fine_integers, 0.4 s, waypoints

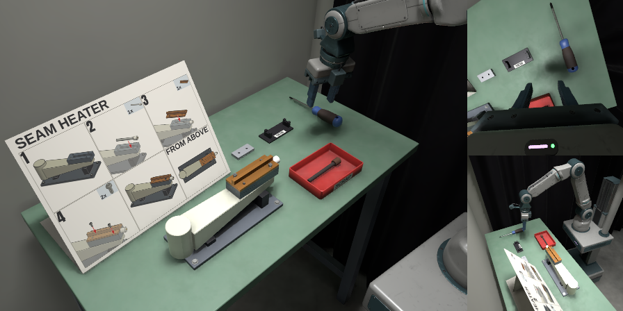R 565 1 125, 13 1 -99, -22 -98 -4, 52. Camera -62 712 730, 62 -43 -66, -57 -82 -1
56490,77,12454,-30870,3437,-2043,5157

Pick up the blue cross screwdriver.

59192,-8156,7495,-31147,-1460,-2762,5157
